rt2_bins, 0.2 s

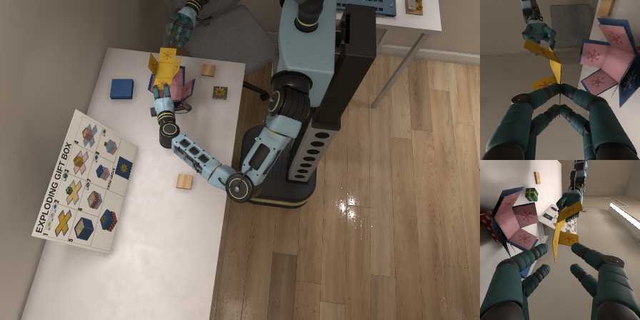R 503 -134 1012, 31 94 -15, 2 15 99, 32, tips 18 -24 131, 19 24 131, -19 24 131, -19 -24 131. L 514 80 999, 35 -91 -20, -2 21 -98, 0, tips 18 6 130, 19 -5 130, -19 -6 130, -19 5 130. Base. Camera 165 760 2118, 3 -37 -93, -99 -13 2

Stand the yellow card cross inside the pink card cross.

0 129 128 125 133 126 132 181 128 128 128 128 128 128 128 128 128 128 128 128 128 128 128 126 128 123 255 128 128 128 128 128 128 128 128 128 128 128 128 128 128 128
